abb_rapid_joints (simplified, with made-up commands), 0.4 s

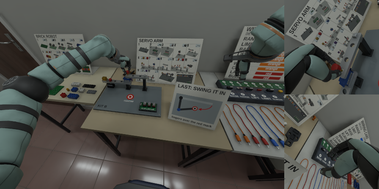R joints 131 78 -103 107 -136 102 -146, 569 -309 1032, -9 -29 -95, 95 -32 1, 32, tips 13 17 105, 18 61 105, 3 62 106. L joints 90 58 -57 76 101 -74 32, 688 190 952, 2 -1 -100, -88 47 -2, 7, tips 13 -26 104, 14 -52 105, 5 -38 53. Torso joints 154. Base. Head 9 32. Camera 211 14 1265, 68 13 -72, 15 -99 -4
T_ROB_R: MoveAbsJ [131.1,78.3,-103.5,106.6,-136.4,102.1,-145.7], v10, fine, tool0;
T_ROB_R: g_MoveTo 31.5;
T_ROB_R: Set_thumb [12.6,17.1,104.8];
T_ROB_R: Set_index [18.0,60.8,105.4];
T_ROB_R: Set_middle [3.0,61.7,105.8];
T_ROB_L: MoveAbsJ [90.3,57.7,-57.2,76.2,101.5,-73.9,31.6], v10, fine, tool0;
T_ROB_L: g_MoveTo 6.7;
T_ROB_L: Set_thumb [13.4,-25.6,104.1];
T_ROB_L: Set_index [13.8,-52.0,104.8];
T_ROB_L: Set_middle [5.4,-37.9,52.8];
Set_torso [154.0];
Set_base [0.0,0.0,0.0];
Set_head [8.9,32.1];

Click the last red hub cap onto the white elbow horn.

T_ROB_R: g_MoveTo 31.8;
T_ROB_R: Set_thumb [12.8,16.7,104.8];
T_ROB_R: Set_index [17.9,61.2,105.3];
T_ROB_L: MoveAbsJ [89.6,57.9,-57.3,77.2,100.1,-73.0,31.3], v10, fine, tool0;
T_ROB_L: g_MoveTo 0.0;
T_ROB_L: Set_thumb [14.6,-35.2,101.3];
T_ROB_L: Set_index [14.9,-43.0,101.9];
Set_head [8.8,32.2];
